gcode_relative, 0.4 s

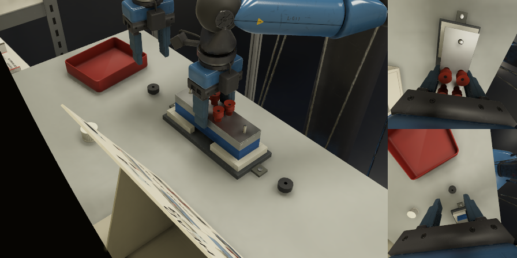R 442 -193 107, 0 0 -100, -98 22 0, 53. L 444 5 61, -1 0 -100, -100 4 1, 56. Base. Camera 920 455 608, -51 -54 -67, -73 68 1

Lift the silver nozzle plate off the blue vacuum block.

T2 G91 G1 X-0.2 Y-0.5 Z-4.1 A0.0 B0.0 C0.0 S46.0
